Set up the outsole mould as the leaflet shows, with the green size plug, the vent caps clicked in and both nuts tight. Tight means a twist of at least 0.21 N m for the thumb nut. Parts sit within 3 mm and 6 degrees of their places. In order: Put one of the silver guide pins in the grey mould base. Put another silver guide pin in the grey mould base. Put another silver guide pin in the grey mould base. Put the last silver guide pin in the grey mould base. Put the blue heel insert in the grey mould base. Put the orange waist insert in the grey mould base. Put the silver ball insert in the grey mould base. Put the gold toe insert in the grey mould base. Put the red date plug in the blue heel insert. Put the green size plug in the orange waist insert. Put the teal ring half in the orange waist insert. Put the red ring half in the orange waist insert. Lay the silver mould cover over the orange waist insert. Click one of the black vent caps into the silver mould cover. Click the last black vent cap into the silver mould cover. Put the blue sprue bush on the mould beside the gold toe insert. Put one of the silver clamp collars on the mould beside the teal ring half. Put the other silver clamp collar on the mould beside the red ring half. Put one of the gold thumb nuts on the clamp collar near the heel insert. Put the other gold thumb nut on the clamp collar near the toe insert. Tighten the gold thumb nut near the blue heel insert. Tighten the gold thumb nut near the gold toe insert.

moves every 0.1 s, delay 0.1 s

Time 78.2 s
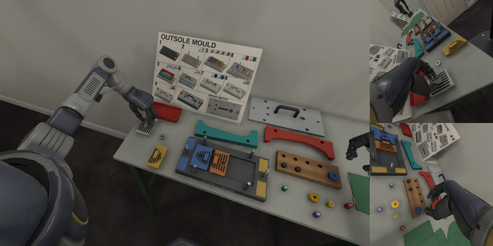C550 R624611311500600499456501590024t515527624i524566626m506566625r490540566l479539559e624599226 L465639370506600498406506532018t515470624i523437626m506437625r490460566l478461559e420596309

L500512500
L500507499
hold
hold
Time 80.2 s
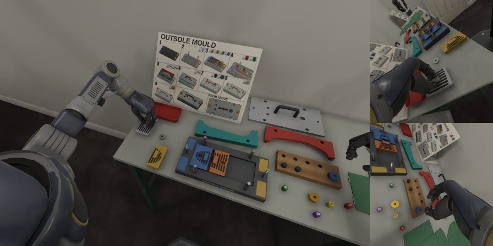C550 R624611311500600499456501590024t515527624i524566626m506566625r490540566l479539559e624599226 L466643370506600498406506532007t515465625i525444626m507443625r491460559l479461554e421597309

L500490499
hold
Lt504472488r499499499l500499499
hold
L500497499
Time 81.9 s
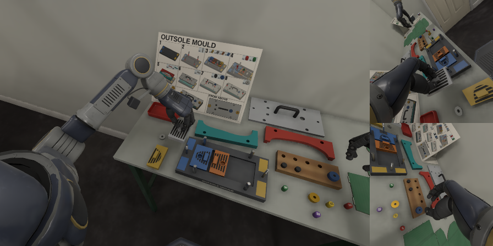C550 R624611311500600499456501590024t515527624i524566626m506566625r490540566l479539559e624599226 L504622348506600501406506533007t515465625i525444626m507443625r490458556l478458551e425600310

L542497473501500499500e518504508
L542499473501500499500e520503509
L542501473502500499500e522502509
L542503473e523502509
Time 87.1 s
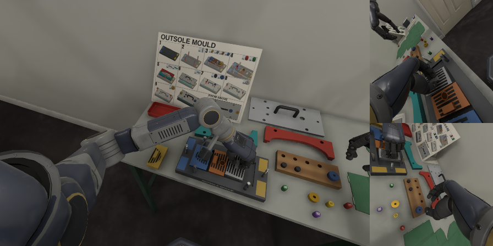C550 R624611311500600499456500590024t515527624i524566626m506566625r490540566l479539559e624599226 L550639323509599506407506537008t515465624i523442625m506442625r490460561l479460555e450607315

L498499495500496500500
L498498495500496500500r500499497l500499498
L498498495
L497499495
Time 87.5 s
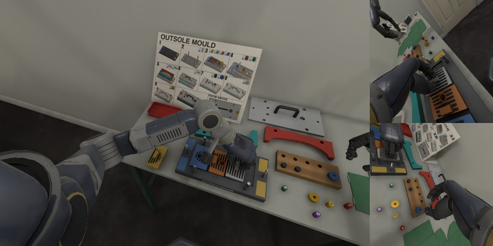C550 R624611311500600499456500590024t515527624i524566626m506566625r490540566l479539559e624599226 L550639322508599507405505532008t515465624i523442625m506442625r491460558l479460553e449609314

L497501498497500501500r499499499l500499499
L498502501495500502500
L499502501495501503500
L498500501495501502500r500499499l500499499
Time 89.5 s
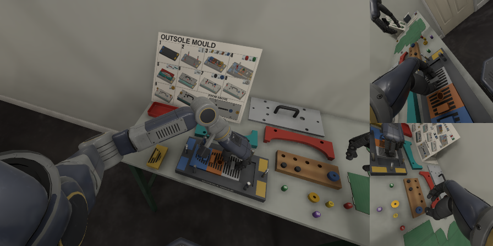C550 R624611311500600499456500590024t515527624i524566626m506566625r490540566l479539559e624599226 L546640323505600499405505531015t515467624i523438626m507438625r490458556l478458551e448609314

Lt500508500r500501506l500501503
Lr500501504l501502505
Lt501506501r500500503l500501504
Lr500500502
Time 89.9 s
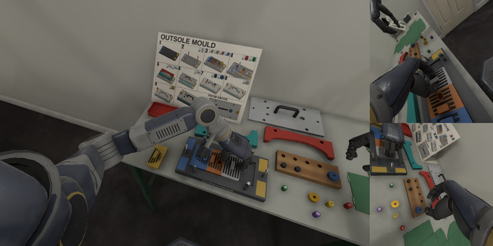C550 R624611311500600499456500590024t515527624i524566626m506566625r490540566l479539559e624599226 L546640323505600499405505531024t515473624i523434625m507434625r490460562l479460556e448609314

Lr500500502l500500502
Lr500500502
Lt501502501r500500502l501500501
Lr500500502
R492501501500499500500t500501500 L498495500e499496504
R480503502500497500500 L497486500e499492507
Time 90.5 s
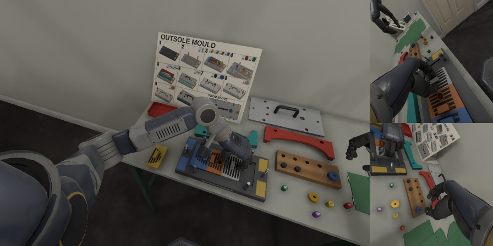C550 R624611311500600499456500590024t515527624i524566626m506566625r490540566l479539559e624599226 L546640323504600499405505531025t515474624i523434625m507434625r490460565l479461559e448608314

R467504505501495500500i500499499m500499500 L490476504500498500500t500499500e494491507
R455504507501493500500t500501500 L479469510500495500500t499497500e486491504
R448504507500492500500t501503499i500497499 L469469516500493500500e479491501
R446504508500492500500t501507498i499496499m500497499r500501498l500501499 L462473519500491500500e474493497
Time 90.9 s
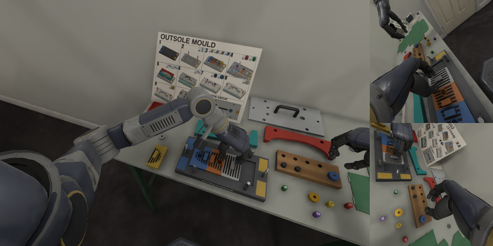C550 R611613313499600500449500586022t515528624i524565625m506565625r490540566l479539559e622602228 L542630325504600499404504528026t516475625i523434625m507434625r490460566l479461559e445605316

R446505509501492501500t500502499i499500500m500499499r499500500l500501500 L458479520500490501500e472495493
R446503509501492501500t500506499i499499500m500497499r500500499l500500499 L456482522500490501500e472496491
R447503509501492501500t500498501i500502501m500500501r500500501l500500501 L455484522500490501500e473496489
R447504509501491501500t500505499i500497499m500497499r500500499l501500499 L455486522500490501500e475496488
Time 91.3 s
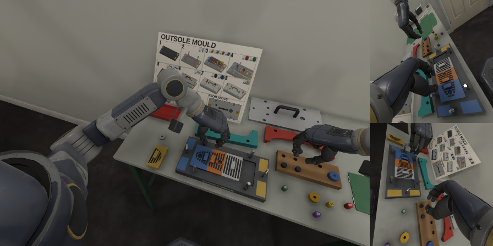C550 R588615317499600500439499579016t515533623i523563625m506563624r490540565l478539559e619605235 L524620334504600500401504514024t515473625i523434625m507434625r490460566l479461559e433603313

R447504508501491500500t500498501i501500500m500500501r500500501l501500501 L455487521499490501500e476496488
R446504508501492500500t500497501m500501500 L455488522500490501500e478495488
R447504508501492501500t500498501i500502501m500501501 L455490523500490501500e480495488
R448504508501492501500t500498501i500500501 L455490522500490501500e481494489
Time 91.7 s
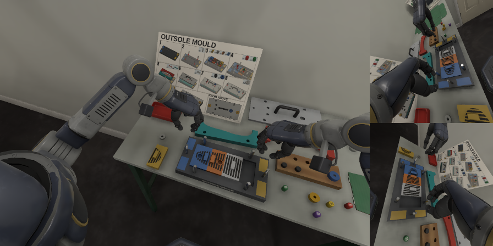C550 R564617321499600501429498571014t515533624i524563625m506562625r490540566l479539559e616606245 L504615343503600500400503498024t515473625i523434625m507434625r490460566l479461559e422601306

R448505508500492501500 L455491521500490501500e483494490
R447505508500492501500 L455492522500490501500e485493491
R447506508501492501500 L455493523500489501500e486492492
R447506507501492501500 L455494523500489501500e488492493
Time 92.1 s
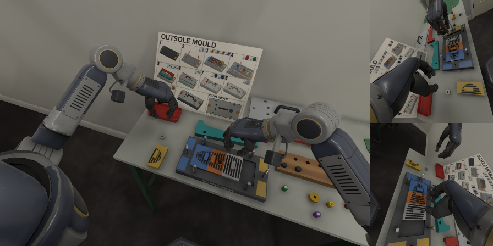C550 R541619324497600501421498561017t515531625i524563626m506563625r490540566l479539560e610605259 L484611353502600500402502483024t515473625i523434625m507434625r490460566l479461559e414599301

R447506507501492501500 L455495522500490501500e489491494
R449507508501492501500 L455496522500490501500
R449509509501492501500 L458497521500490501500
R449510508501492501500 L463500519500491501500
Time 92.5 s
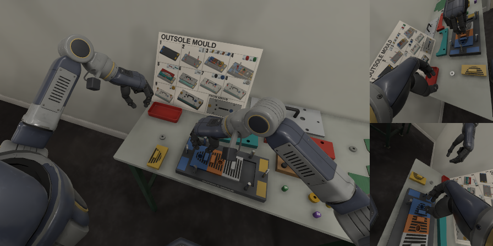C550 R517622327497600501414497551017t515531625i524563626m506563625r490540566l479539560e599603273 L464609363502600500406501467024t515473625i523434625m507434625r490460566l479461559e409596297

R450511508501492501500e469493524 L471502514500493501500
R451513508501492501500e468493522 L481505509500495501500
R454516507501493501500e467496517 L490504504
R458518506501494502500e468498512 L496502501
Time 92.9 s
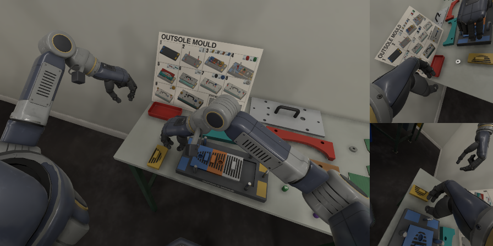C550 R495628331496600500408496539017t515531625i524563626m506563625r490540566l479539560e585599284 L450610370501600499410501457024t515473625i523434625m507434625r490460566l479461559e408594296

R469518505501495501500
R483518503501497501500
R493513501
R499506499501500501500
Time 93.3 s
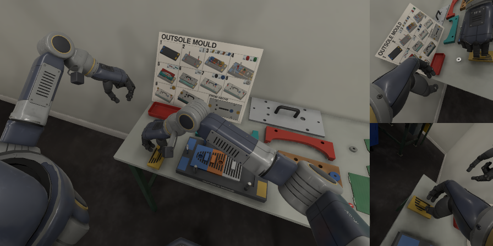C550 R480636333495600501405495532017t515531625i524563626m506563625r490540566l479539560e574599287 L449611370501600500410500456024t515473625i523434625m507434625r490460566l479461559e408594296

hold
hold
hold
hold
hold
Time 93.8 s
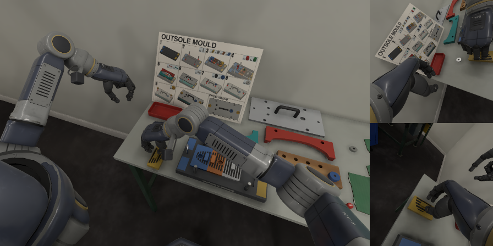C550 R480638333494600501405494532017t515531625i524563626m506563625r490540566l479539560e573600286 L449611370500600500410500456024t515473625i523434625m507434625r490460566l479461559e407594296

hold
R502499499 L502498498
hold
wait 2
R501506498
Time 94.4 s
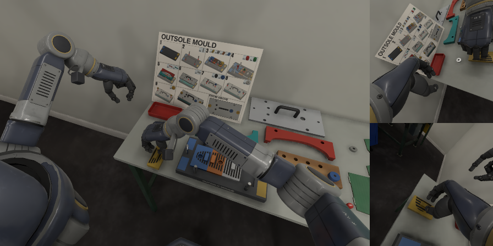C550 R480637333494600501405494532017t515531625i524563626m506563625r490540566l479539560e574600286 L450611370500600500410500456024t515473625i523434625m507434625r490460566l479461559e407594296

R502513499
R502515499
R501512499
R501507499
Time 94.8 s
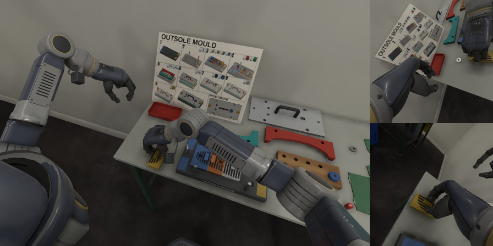C550 R480643333494600501405494532017t515531625i524563626m506563625r490540566l479539560e574602285 L450611370500600500410500456024t515473625i523434625m507434625r490460566l479461559e407594296

hold
R500502499t500506500i500494500m500495500
hold
Ri500498500m500499500
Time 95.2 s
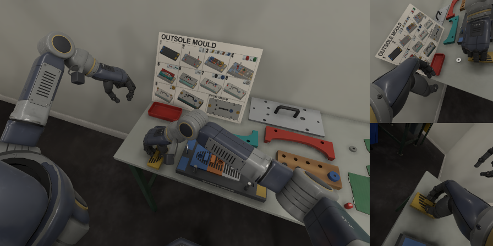C550 R480643334494600501405494532014t515532625i524561626m506561626r490540566l479539560e573603285 L449611370500600500410500456024t515473625i523434625m507434625r490460566l479461559e407594296

Rt500506499
Rt500507498i499494498m500496498
Rt501516494i498488496m499490496r500500497l500500498
Rt502523490i497484494m499486494
Rt503525489i497484494m499486494r500500497l501500497
Rr500500497l501500497
R501500498r500500497
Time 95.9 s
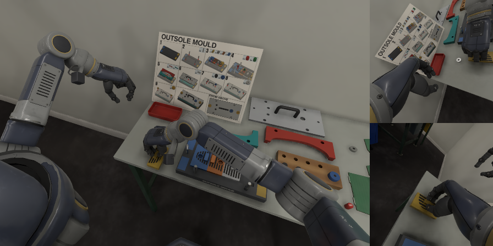C550 R480644333494600501405494532007t515537624i524559626m506559625r490540563l479539557e573603285 L450611370500600500410500456024t515473625i523434625m507434625r490460566l479461559e408594296

R501498499r500500497l500500498
R501494499r500500497l500500498
R501489499
R501488498m499488494r500501497l500501498
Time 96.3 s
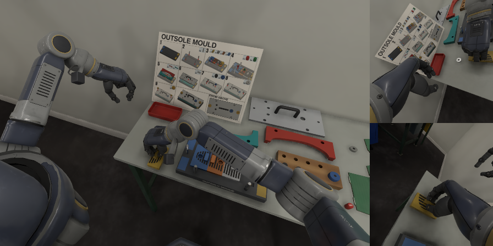C550 R480643333495600501405494532007t515536624i524558626m506559625r490540560l479539554e573603285 L450611370500600499410500456024t515473625i523434625m507434625r490460566l479461559e408594296

R501493498
R500497499
Rr499501499l500501499
hold
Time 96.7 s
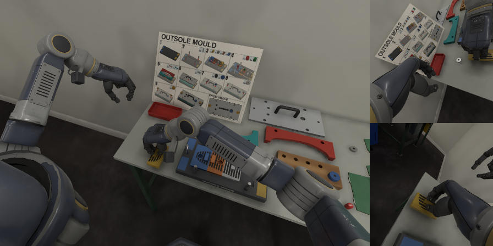C550 R480640333494600501405494532007t515536624i524558626m506559625r491541557l479540552e574602285 L449611370500600500410500456024t515473625i523434625m507434625r490460566l479461559e407594296

hold
R503487498r500502499l500501499
R506474497e506489506
R516465495e514487505
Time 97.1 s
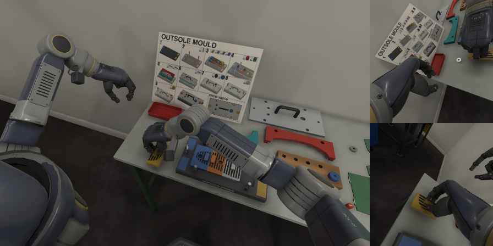C550 R481637333494600501405494532007t515536624i524558626m506559625r490542556l478542551e574601285 L450611370500600500410500456024t515473625i523434625m507434625r490460566l479461559e408594296

R528463493501500499500e522490501
R537467491e527494495
R544473490e531497490
R548479489501499500500e533500485
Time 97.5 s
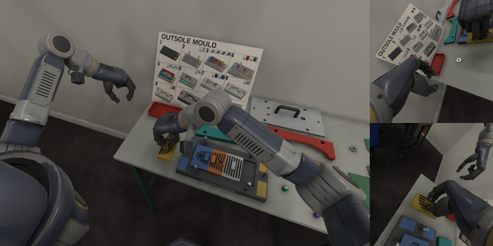C550 R494622331495600503406494532007t515536624i524558626m506559625r490543556l478542551e583597286 L450611370501600500410500456024t515473625i523434625m507434625r490460566l479461559e407594296

R549485487502499499500
R549489486
R550492487501500499500
R551497488501500499500
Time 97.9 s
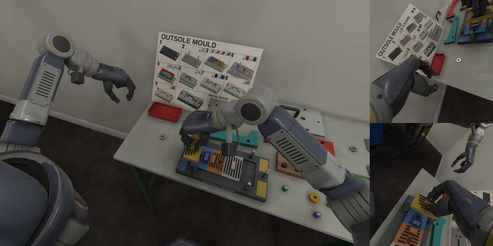C550 R515616326495600505405494532007t515536624i524558626m506559625r490543556l478542551e597599277 L449611370501600500410500456024t515473625i523434625m507434625r490460566l479461559e407594296

R552500488501500499500e526507469
R551504488e523507467
R551508488501500499500e518509465
R549513488e513512463
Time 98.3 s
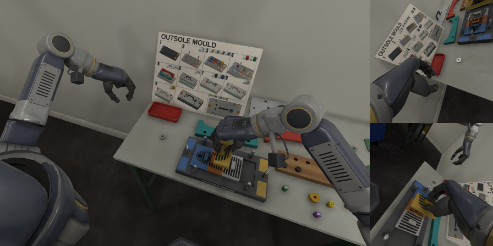C550 R538617322496600507405494532007t515536624i524558626m506559625r490543556l478542551e609603263 L449611370500600500410500456024t515473625i523434625m507434625r490460566l479461559e407594296

R546518488501499499500e509513463
R539525490e503514467
R531528492e499514472
R518525495500500499500e496511481
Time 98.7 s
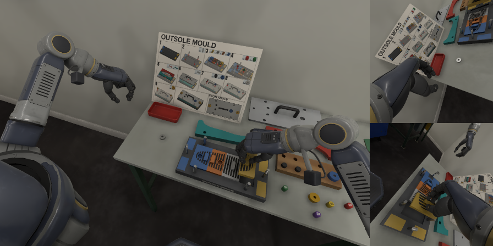C550 R556627318497600509405494531007t515536624i524558626m506559625r490543556l478542551e612609247 L449611370500600500410500456024t515473625i523434625m507434625r490460566l479461559e407594296

R508518498e496507490
R502509499e498504496
R501502499e500501499
Re501500500
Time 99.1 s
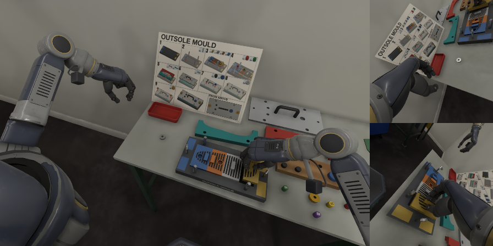C550 R560634318497600509405495531007t515536624i524558626m506559625r490543556l478542551e611613241 L449611370500600500410500456024t515473625i523434625m507434625r490460566l479461559e407594296

hold
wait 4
R499499499
hold
R500499499
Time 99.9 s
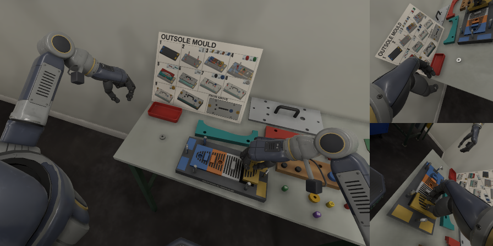C550 R560634318498600509405495531007t515536624i524558626m506559625r490543556l478542551e611613241 L449611370500600500410500456024t515473625i523434625m507434625r490460566l479461559e407594296

hold
hold
R499504500
R497509500500501499500
R495507500
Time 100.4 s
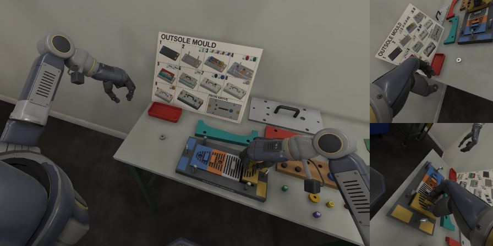C550 R559635318498600509405495531007t515536624i524558626m506559625r490543556l478542551e611613242 L449611370500600500410500456024t515473625i523434625m507434625r490460566l479461559e407594296

R494503501
R497503500
R500504499
R500503497
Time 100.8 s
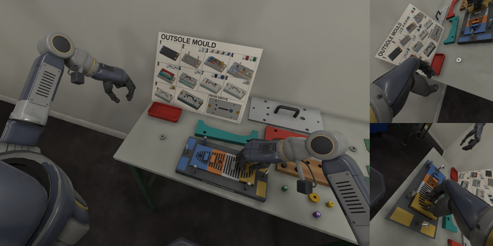C550 R558638319499600509405496532007t515536624i524558626m506558625r490543556l478542551e609614242 L449611370500600500410500456024t515473625i523434625m507434625r490460566l479461559e407594296

R499501496
R499501497497500501500
R500501500495500502500
R501501502495500502500
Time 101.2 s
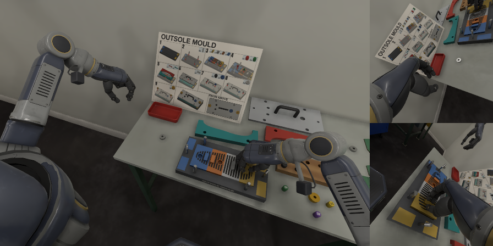C550 R557639318498600506405496532007t515536624i524558626m506558625r490543556l478542551e609614241 L449611370500600500410500456024t515473625i523434625m507434625r490460566l479461559e407594296

R501501501495500502500t502526489m500489495
R501501500
R501501500
hold
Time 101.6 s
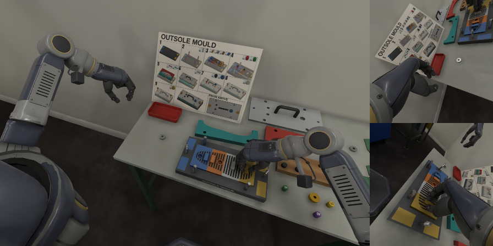C550 R558639318496600500405496532007t515536624i524558626m506558625r490543556l478542551e609613244 L449611370500600500410500456024t515473625i523434625m507434625r490460566l479461559e407594296

hold
hold
R501495500
R501491499
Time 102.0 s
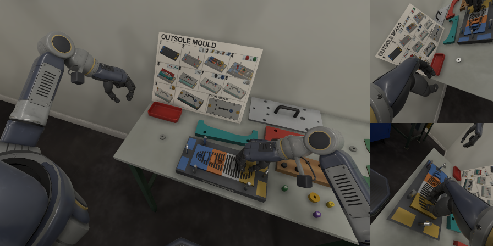C550 R558639319496600500406496532007t515536624i524558626m507558625r490543556l478542551e609613244 L449611371500600500410500456024t515473625i523434625m507434625r490460566l479461559e407594296

R501488498502500501500
R502488498504499501500
R503489497505499501500e504498495
R503492497505499501500
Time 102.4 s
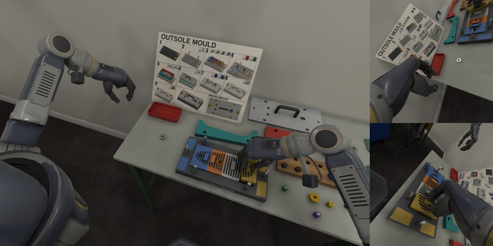C550 R558635318495600504405494532007t514536624i524558626m507559625r490543556l478542551e610613244 L449611370500600500410500456024t515473625i523434625m507434625r490460566l479461559e407594296

R502495498504499501500
hold
hold
hold
hold
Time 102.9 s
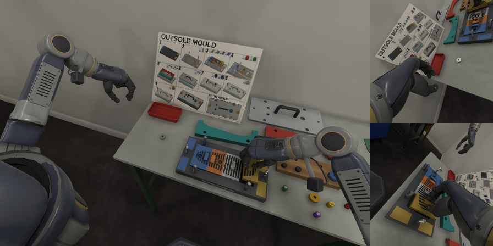C550 R559633318494599508405491531007t514536624i524558626m507559625r490543556l478542551e611613242 L449611370500600500410500456024t515473625i523434625m507434625r490460566l479461559e407594296

hold
R500500498
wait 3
R500503497501503499500
R500507496501505498500t504526489
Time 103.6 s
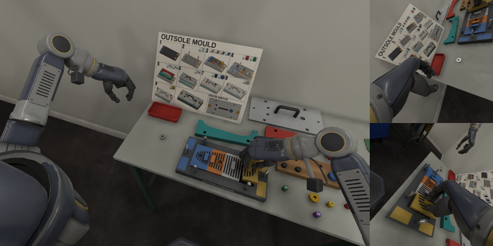C550 R559634318494599508405491530007t514536624i524558626m507559625r490543556l478542551e611613242 L449611370500600500410500456024t515473625i523434625m507434625r490460566l479461559e407594296

R498505498501504498500
R495502500
R497503500
R500505498
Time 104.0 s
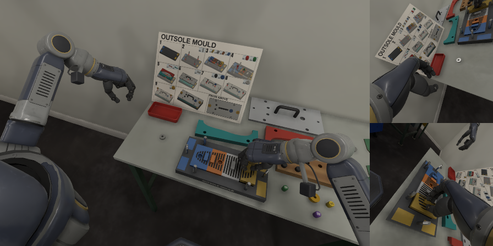C550 R558636318496599510407493535007t515536624i524558626m507559625r490543556l478542551e609615240 L449611370500600500410500456024t515473625i523434625m507434625r490460566l479461559e407594296

R500503496
R499501495500500501500
R500501497497500501500
R501502499494500502500
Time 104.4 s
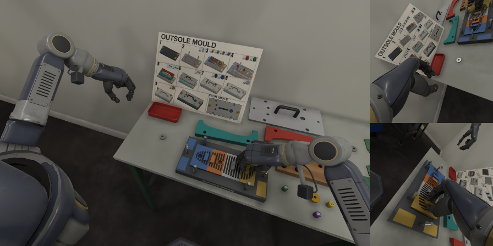C550 R558638317496599510407493536007t514536624i524558626m507559625r490543556l478542551e608616238 L449611370500600500410500456024t515473625i523434625m507434625r490460566l479461559e407594296

R501502500494500502500
R501501500495500502500
R502501499
hold
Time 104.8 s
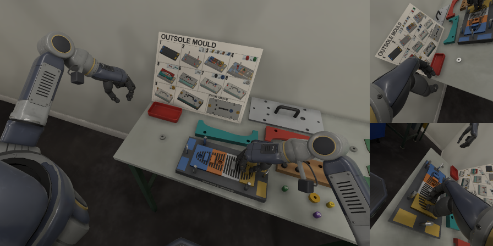C550 R558639318493600502407493536007t514536624i524558626m507559625r490543556l478542551e609615241 L449611370500600499410500456024t515473625i523434625m507434625r490460566l479461559e407594296

R501500498
hold
hold
R500500498t504520492i498490496m499491496
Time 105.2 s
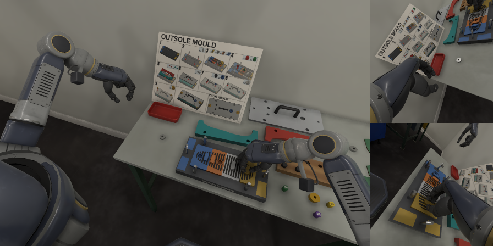C550 R558639318493600502407493536007t514536624i524558626m507559625r490543556l478542551e609615241 L449611370500600500410500456024t515473625i523434625m507434625r490460566l479461559e407594296

Rt501507498i499496499m500497499
Rt500499500i500501500m500501500
Rt500498500i500502500m500502500
Rt500497500i500503500m500503500
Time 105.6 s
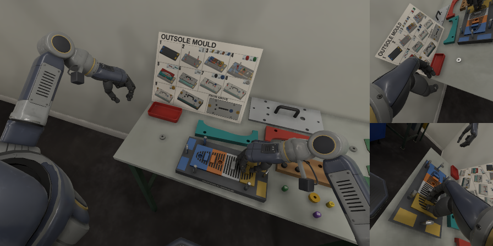C550 R558639318493600502407493536009t514535624i524559626m507560626r490543556l478542551e609615241 L449611370500600500410500456024t515473625i523434625m507434625r490460566l479461559e407594296

Rt500496500i500504500m500504500
Rt501493500i500506500m500506500r500498504l500498504
Rm500504500r500499504l500499503
Rt501495500r500498507l501498506
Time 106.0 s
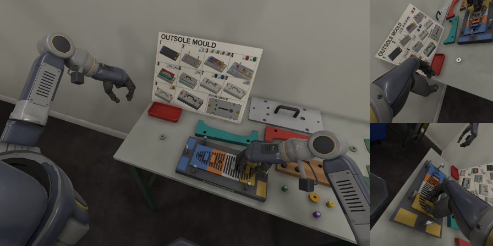C550 R558639318493600501407493536018t514531624i524564626m507565626r490542557l478541552e609615241 L449611370500600500410500456024t515473625i523434625m507434625r490460566l479461559e407594296

Rr500500504l500500503
Rr500500503l500500503
R501500499r500500502l500500502
Rr500500502
